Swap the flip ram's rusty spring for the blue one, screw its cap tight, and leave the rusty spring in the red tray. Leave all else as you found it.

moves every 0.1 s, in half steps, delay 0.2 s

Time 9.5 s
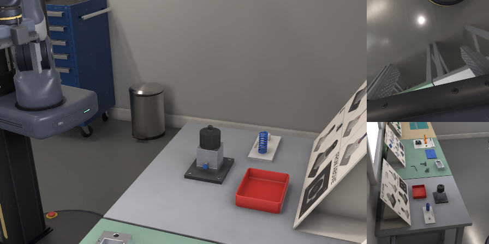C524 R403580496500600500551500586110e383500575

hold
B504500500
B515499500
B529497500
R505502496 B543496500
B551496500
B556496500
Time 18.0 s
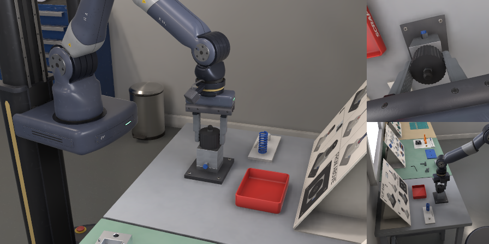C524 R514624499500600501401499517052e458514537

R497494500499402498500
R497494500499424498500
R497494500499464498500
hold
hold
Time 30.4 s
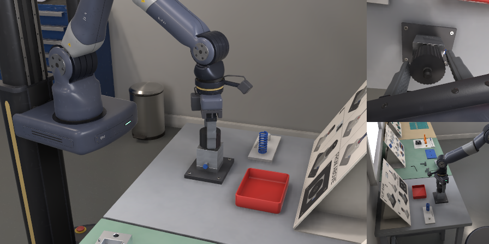C524 R514623499500600500505500400062e458514538

R497498500500498500460
R497498500500498500460
R500498500500500500460
R500500500500500500490
R500500500500492500490
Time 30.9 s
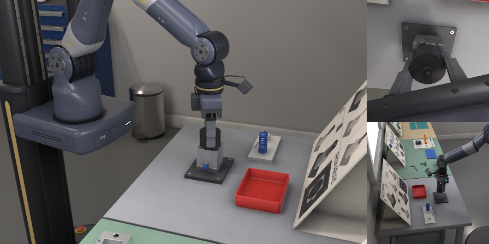C524 R514623499500600500504500400052e458514538

R500498500500456500490
R500498500500420500500
R500496500500402500500
R500496500500398500500
R500496500500398500500
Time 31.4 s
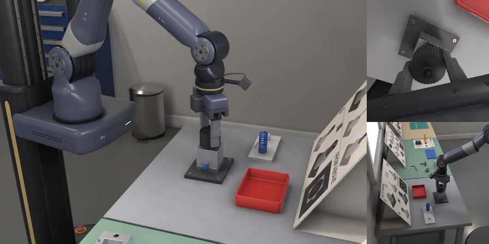C524 R514623499500600500544500410052e458514537

R500494500500400500500
R498494501500400500500
R498494501498398501500
R498494501498400501500
R498494501500398500500
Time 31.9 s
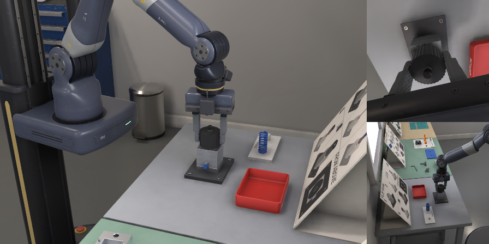C524 R514623499500600500599500485052e458514537

R498494501500398500500
R498494501498400501500
R498494501498400501500
R497494500498398501500
R497494500498396501500
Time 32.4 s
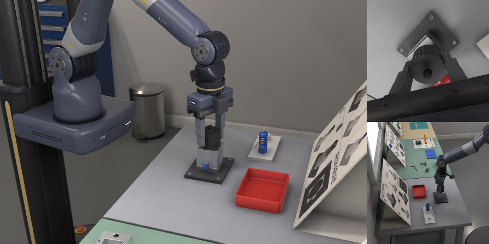C524 R514623499500600500575500566052e458514537

R497494500498398501500
R497494500497398500500
R497494500497400500500
R497494500497400500500
R497494500497398500500
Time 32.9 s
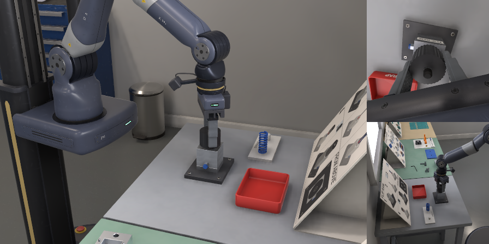C524 R514623499500600501478499598052e458514537

R497494500497398500500
R497494500497398500500
R499494498499398498500
R498494497499398498500
R499494498499400498500
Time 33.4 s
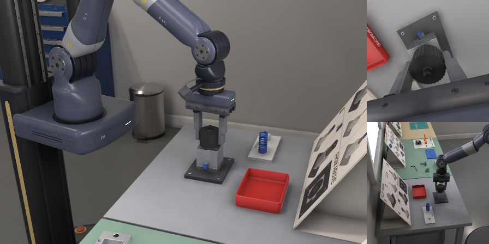C524 R514623499500600501407499537052e458514538

R499494498499400498500
R499494498499398498500
R499494498499404498500
R499494498499442498500
R499494498499480498500
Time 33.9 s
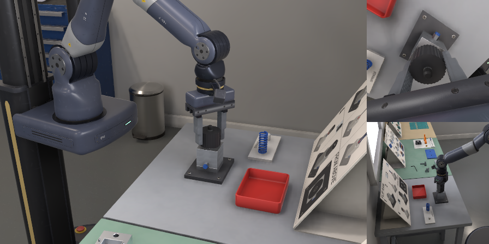C524 R514623499499600500416500445052e458514538

hold
hold
R497498500500500500500
hold
hold
hold
R497498500500500500500
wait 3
R497498500500502500511
R499498498499512498500
R499496498499526498500
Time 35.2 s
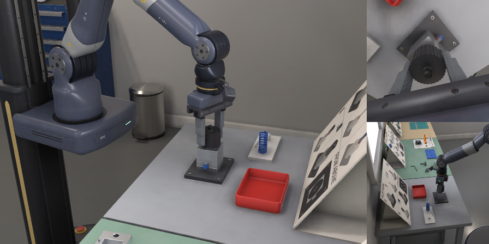C524 R514623499499600500428500431052e458514538

R500498500500558500500
R500500500500590500500
R498502501502606499500
R498502501502608499500
R497500500500606500500
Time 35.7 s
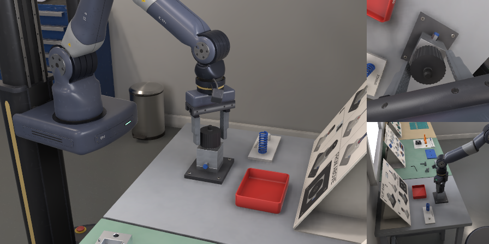C524 R514623499500600500405500468063e458514538

R498498501500606500500
R498498501500606500500
R498500501500608500500
R498500501500608500500
R497498500500608500500
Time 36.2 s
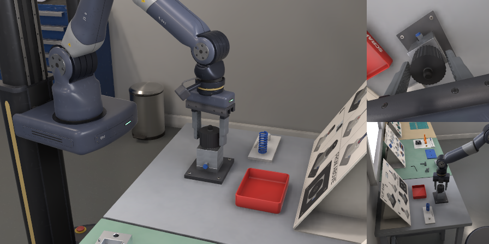C524 R514623499500600500417500556063e458514537

R499498498500606500500
R499498498499608498500
R498500501499608498500
R498498501502608499500
R498498501502606499500
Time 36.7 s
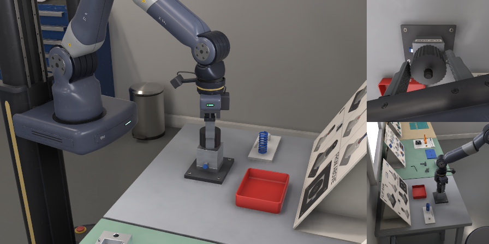C524 R514623499500600500516500599063e458514538

R497500500500606500500
R498500501500606500500
R500498500500608500500
R500498500499610498500
R497498500500608497500
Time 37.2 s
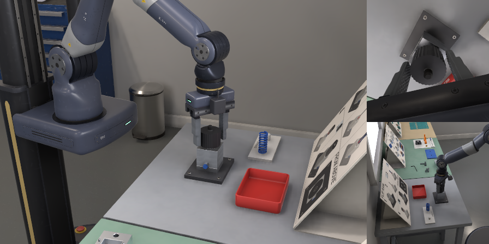C524 R514623499500600500592500539063e458514538

R497498500502606499500
R497498500500608500500
R498500501500608500500
R498498501499606498500
R498500501500608500500
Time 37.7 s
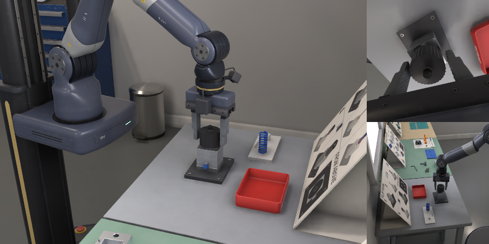C524 R514623499500600500586500449063e458514537

R498498501502600499500
R499498498500562500500
R499498498500522500500
R498500501
hold
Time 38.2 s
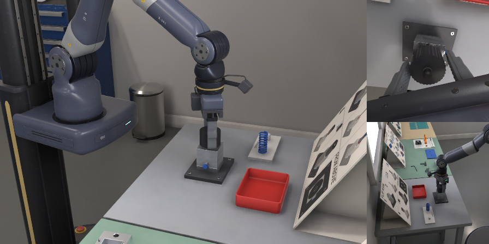C524 R514623499500600500505500400063e458514537

hold
hold
R498498501499500498460
R498498501499500498460
R499500498500498500460
R497500500501500502460
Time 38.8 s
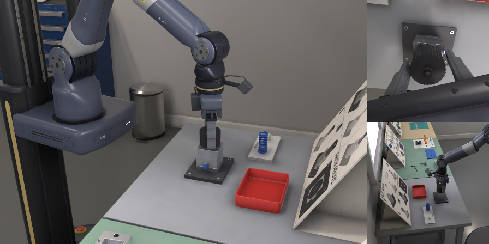C524 R514623499500600500503500400060e458514538

R497500500500500500490
R497500500500500500490
R497500500500476500490
R499498498500436500500
R499498498498408501500
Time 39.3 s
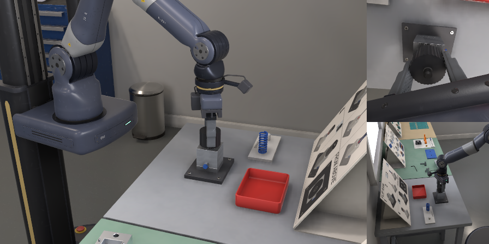C524 R514623499500600500506500400051e458513538

R497496500498400501500
R498496501498398501500
R497494500498398501500
R497494500498398501500
R497494500498398501500
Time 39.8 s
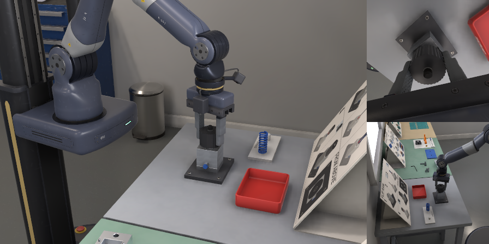C524 R514623499500600500581500441051e458513538

R497494500498400501500
R497494500498400501500
R497494500498398501500
R497494500497398500500
R497494500497398500500
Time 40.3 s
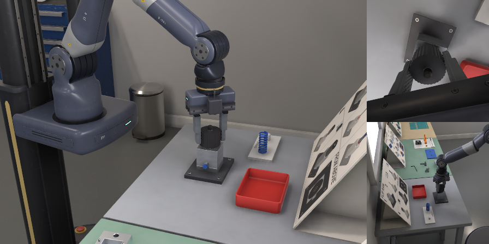C524 R514623499500600501597500524051e458514537

R497494500497400500500
R497494500497398500500
R497494500497398500500
R497494500497400500500
R497494500497398500500
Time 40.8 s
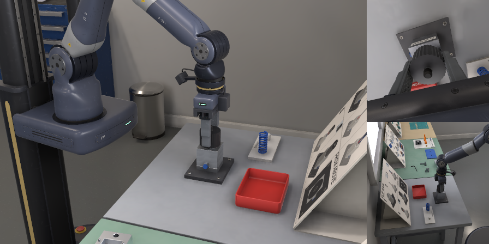C524 R514623499500600501526499597051e458514538

R497494500497398500500
R497494500497400500500
R497494500497400500500
R497494500497398500500
R499494498497398500500
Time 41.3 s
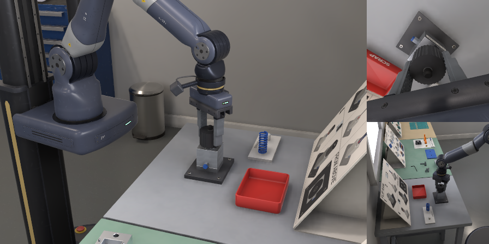C524 R514623499500600501443499582051e458514537

R499494498499398498500
R499494498499398498500
R499494498499398498500
R499494498499398498500
R499494498499398498500
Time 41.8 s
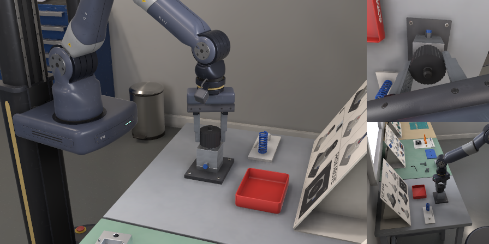C524 R514623499499600500400499490051e458514538

R499494498499422498500
R499494498499464498500
R499494498499490498500
hold
hold
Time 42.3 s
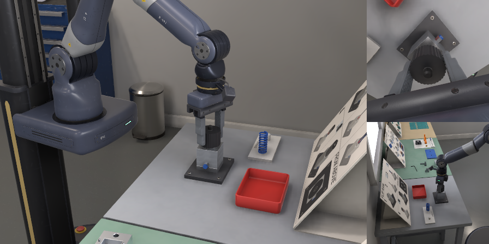C524 R514623499499600500427500432051e458514538

R497498500500500500500
hold
hold
hold
R497498500500500500500
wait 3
R499498498499512498511
R499496498499528498500
R498498501499560498500
R498500501502590499500
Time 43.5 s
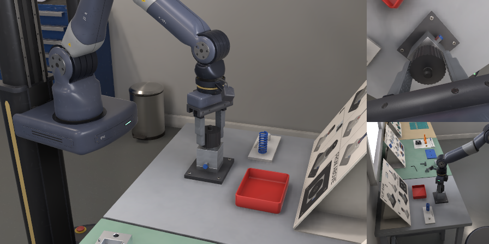C524 R514623499500600500423500436058e458513538

R498502501502604499500
R497502500500608500500
R498500501500606500500
R500498500500606500500
R500498500500608500500
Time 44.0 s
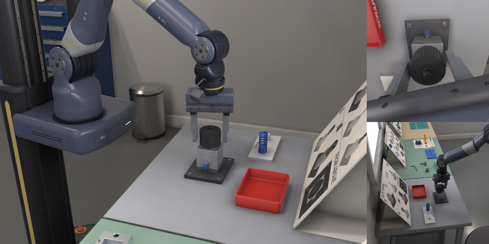C524 R514623499500600500400500509062e458513538

R498500501500608497500
R497498500500608497500
R497498500500608500500
R498500501500606500500
R498500501502608499500
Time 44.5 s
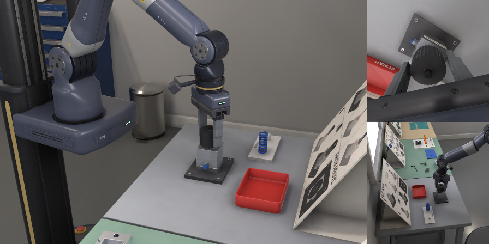C524 R514623499500600500465500594062e457513538

R497498500502608499500
R497498500500606500500
R500498500500606500500
R500498500502608499500
R498500501502608499500
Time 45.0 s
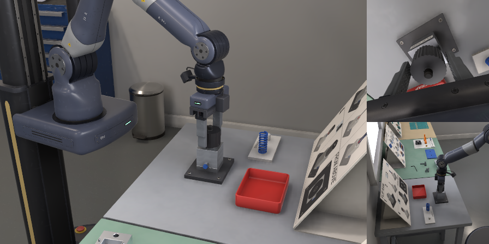C524 R514623499500600500553500585062e458513538

R497500500500608500500
R498498501500608500500
R498498501499608498500
R498498501499606498500
R497498500500606500500
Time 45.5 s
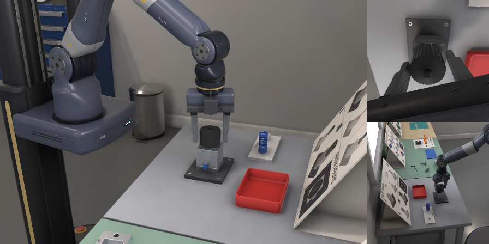C524 R514623499500600500599500487062e458514538

R499498498502608499500
R499500498500608497500
R498500501500608500500
R498498501500598500500
R498498501500560500500
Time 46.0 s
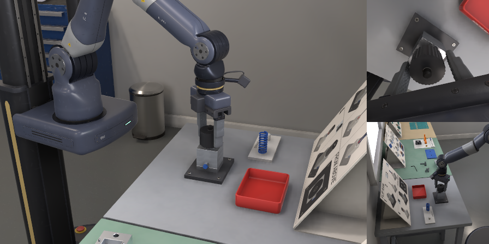C524 R514623499500600500540500409062e458514538

R497498500500522500500
hold
hold
R498500501500500500460
R498500501500500500460
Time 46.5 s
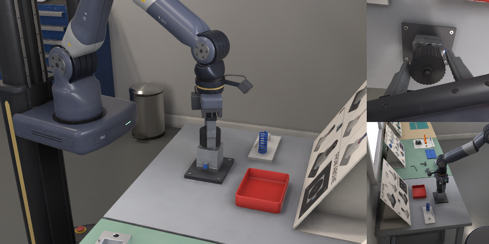C524 R514623499500600500504500400062e458514538

R498498501499498498460
R499498498499498498460
R499498498500494500490
R497496500500458500490
R498496501500418500490
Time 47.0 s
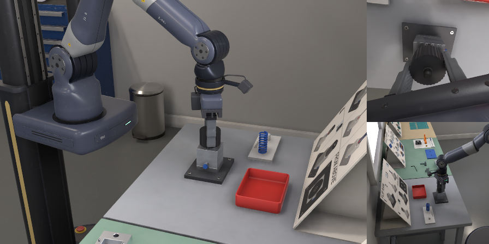C524 R514623499500600500505500400051e458514538

R498494501500402500500
R498494501500400500500
R498494501498398501500
R498492501498398501500
R498492501500398500500
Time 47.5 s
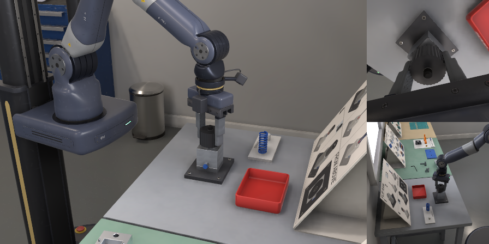C524 R514623499500600500574500433050e458513538

R498492501500398500500
R498492501500398500500
R498492501498398501500
R498492501498398501500
R498492501500398500500
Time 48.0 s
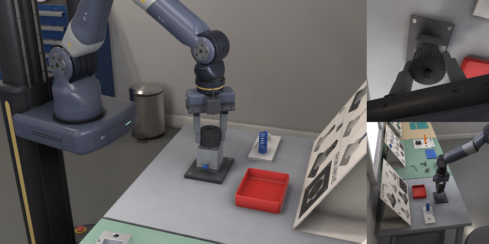C524 R514623499500600500597500524050e458513538

R498492501498398501500
R498492501498400501500
R498492501498398501500
R497492500498398501500
R497492500498398501500
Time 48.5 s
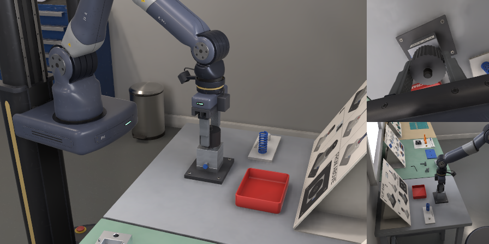C524 R514623499500600500535500594050e458513538

R497492500498398501500
R497492500497400500500
R497492500497398500500
R497492500497398500500
R497492500497400500500
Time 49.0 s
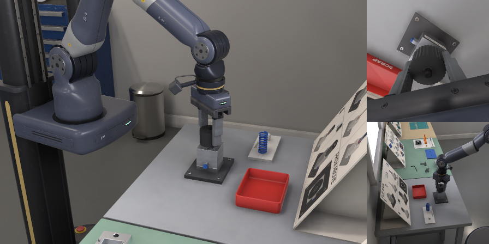C524 R514623499500600501452499587050e458513538

R497492500497398500500
R497492500497396500500
R497492500497400500500
R499492498499400498500
R500492500499398498500
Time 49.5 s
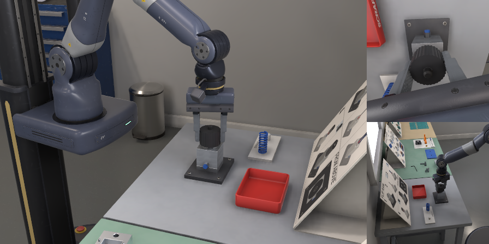C524 R514623499500600500400500499050e458513538

R500492500499406498500
R497494500500442500500
hold
hold
R498500501
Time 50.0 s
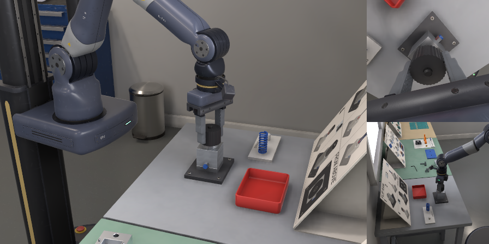C524 R514622499500600500427500432050e457513538

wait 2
R498484501
R498466501
R497452500
R497444502
R499446506500498500500
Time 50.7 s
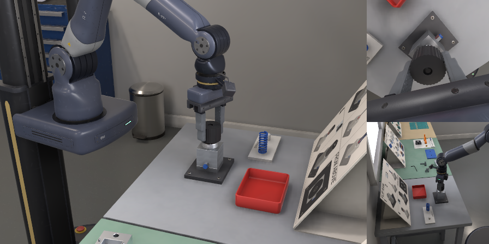C524 R514619499500600500427500432050e456512539

R502454513500496500500
R513466538500490500500
R523478563500484500500
R529490581500480500500
R531500587500478500500
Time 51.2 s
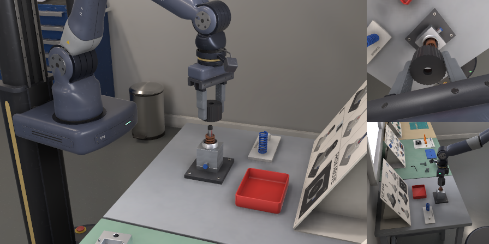C524 R515606503500600500430500429050e452508544

R529520578500480500500
R524542565502482499500
R518568547502486499500
R512586533502492499500
R506592521500496500500
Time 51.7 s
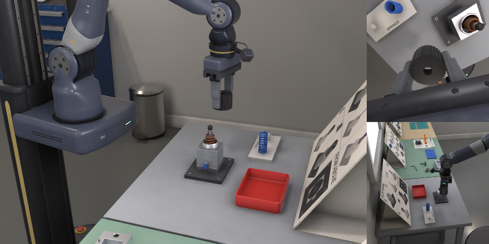C524 R522608522500600499443499418050e455508551

R503584510500496500500
R501566504
R498542501
R497520500
hold
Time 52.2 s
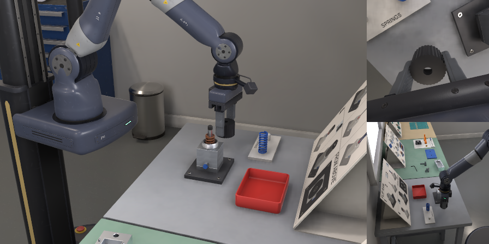C524 R525633529499600500449500414050e467516549

hold
hold
R497508500
R497518500
R498524501
R500522500
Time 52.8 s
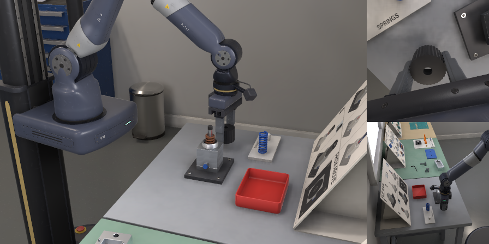C524 R525636529500600500449500414050e469517549

R497516500
R497510500
R499504498500500497500
hold
hold
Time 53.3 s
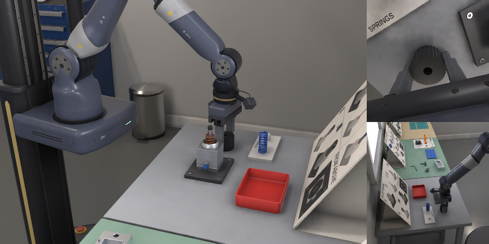C524 R525641529499600500449500414050e472520548

hold
R498500501500500500512
R498496501
R498482501
R497466500
R499442498
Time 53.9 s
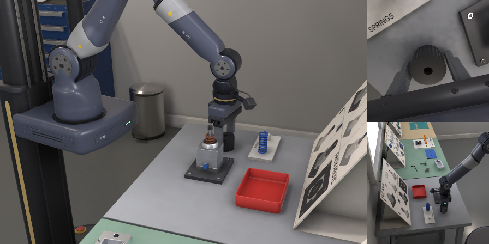C524 R525642529500600500448500414062e472520548

R498420497500502500500
R494406492
R490406483500504500500
R484416469500508500500
R479430453500512500500
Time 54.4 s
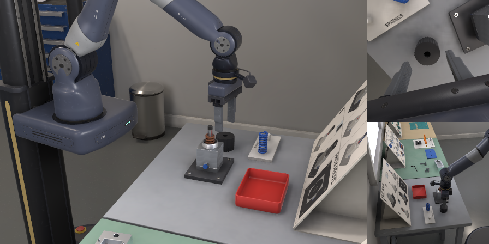C524 R525624529501600500448500415062e462512550

R475456436500518500500
R471478424500520500500
R466496418501522502500
R466508415498522501500
R473522430498516501500
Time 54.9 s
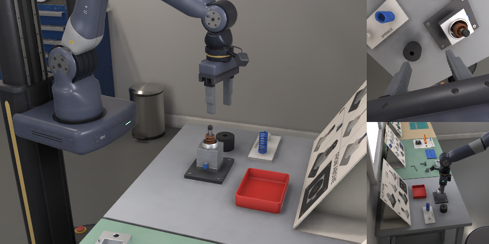C524 R520609517501600500438501421062e453508548

R482532456500510500500
R492542479500506500500
R495546494
R497540500
R498528501
